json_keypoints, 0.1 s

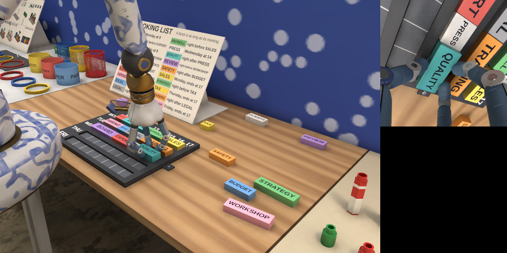R 434 -75 41, 14 5 -99, 99 0 14, 31, tips 0 -31 147, 17 11 148, -17 11 147. Base. Camera -108 -722 514, 66 61 -44, 68 -73 1
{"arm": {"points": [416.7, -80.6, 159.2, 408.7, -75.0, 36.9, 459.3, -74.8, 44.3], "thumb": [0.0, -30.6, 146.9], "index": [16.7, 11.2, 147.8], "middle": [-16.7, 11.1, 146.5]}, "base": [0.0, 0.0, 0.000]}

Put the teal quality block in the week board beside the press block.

{"arm": {"points": [416.7, -80.2, 159.0, 415.9, -74.5, 37.7, 452.2, -74.3, 43.0], "thumb": [0.0, -21.7, 143.9], "index": [16.6, 5.5, 146.8], "middle": [-17.3, 5.7, 145.9]}}
